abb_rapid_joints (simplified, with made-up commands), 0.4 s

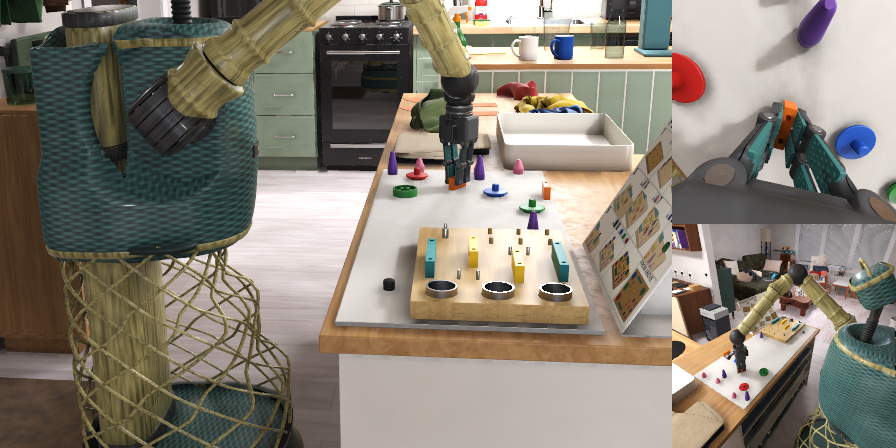R joints 131 -2 43 101 -42 -48 10, 658 151 40, 0 0 -100, 82 -57 0, 14. Torso joints 505. Base. Camera 577 -1916 562, -10 95 -30, 100 10 -2
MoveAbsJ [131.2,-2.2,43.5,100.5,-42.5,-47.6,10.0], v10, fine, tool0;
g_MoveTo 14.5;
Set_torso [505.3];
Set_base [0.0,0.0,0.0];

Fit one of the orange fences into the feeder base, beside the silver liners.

MoveAbsJ [131.5,-1.6,44.2,100.6,-42.7,-48.5,10.2], v10, fine, tool0;
g_MoveTo 0.2;
Set_torso [503.6];
